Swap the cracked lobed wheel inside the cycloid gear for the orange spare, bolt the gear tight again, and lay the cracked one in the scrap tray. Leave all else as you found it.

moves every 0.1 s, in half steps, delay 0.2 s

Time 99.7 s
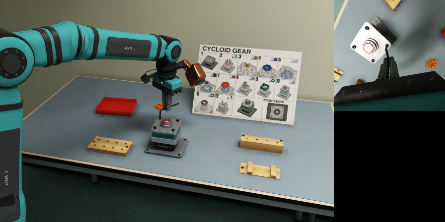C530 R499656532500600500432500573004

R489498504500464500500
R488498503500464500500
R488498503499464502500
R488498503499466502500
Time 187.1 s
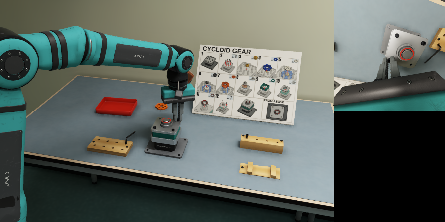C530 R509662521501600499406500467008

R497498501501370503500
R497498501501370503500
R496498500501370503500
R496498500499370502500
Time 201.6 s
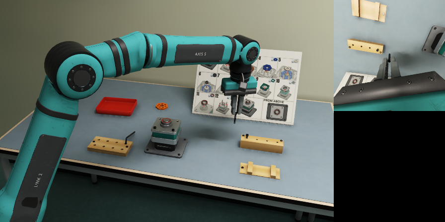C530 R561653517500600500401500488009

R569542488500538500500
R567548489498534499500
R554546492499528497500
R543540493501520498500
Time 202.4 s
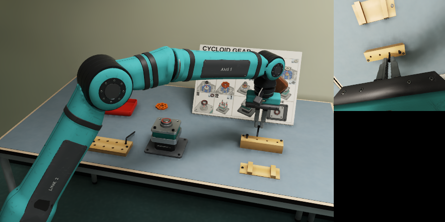C530 R581665514500600500403500524009

hold
hold
R498498499
hold
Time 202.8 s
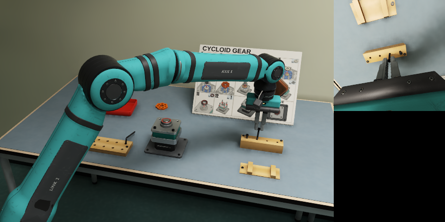C530 R582667514500600500403500524009

hold
hold
R497498501
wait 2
R496498498
R497498497
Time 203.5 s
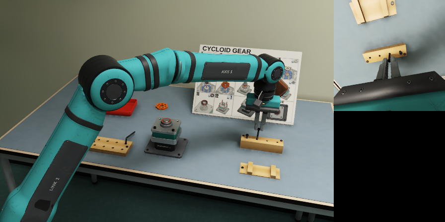C530 R581668515500600500403500524009

R497500497
R499502497
R498504499
R498504499
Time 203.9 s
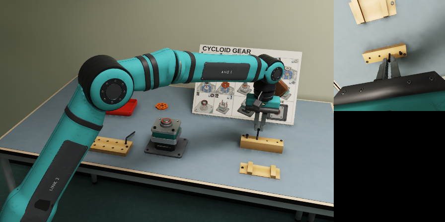C530 R581668515500600500403500524009

hold
hold
hold
R496500498
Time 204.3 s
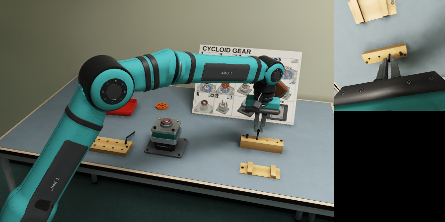C530 R581669515500600500403500524009

R496502498
R496508498
R498510499
R499514497
R499514497
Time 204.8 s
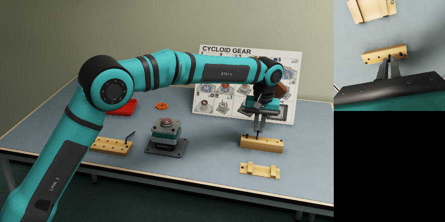C530 R581671515500600500403500524009

R499514497
R498512499
R497510501
R497506501
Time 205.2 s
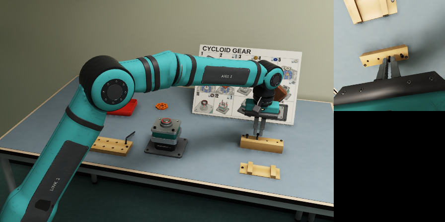C530 R581674514500600500403500524009

R498502499
hold
hold
hold
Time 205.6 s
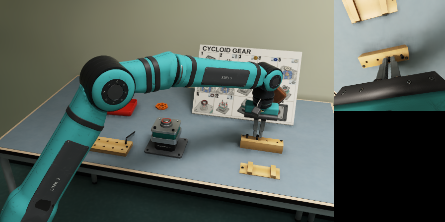C530 R581675515500600500403500524009

R498496499500500500514
R498496499500500500506
hold
hold
hold
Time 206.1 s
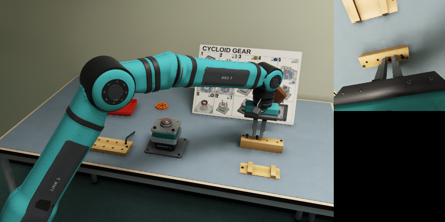C530 R581675515500600500403500524015

hold
R498492499500502500500
R496486498500504500500
R496476498500508500500
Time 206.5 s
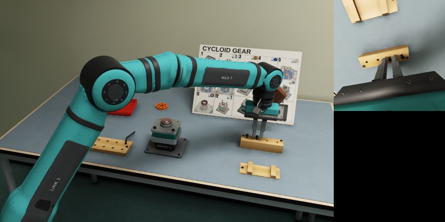C530 R581675515500600500403500524015

R496468498500510500500
R495466497500516500500
R490468498500520500500
R479472497500530500500
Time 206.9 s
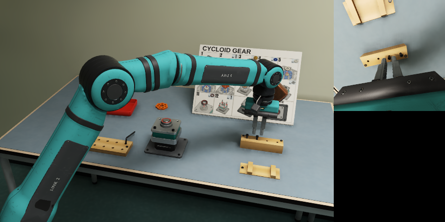C530 R581672515500600500404500529015

R470474499500540500500
R463476498501546498500
R462480496501548498500
R463478494500548500500
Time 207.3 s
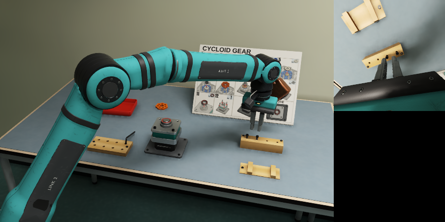C530 R578667515500600500411500546015

R463478494500546500500
R464478497500546500500
R462478496500548500500
R462476496500548500500
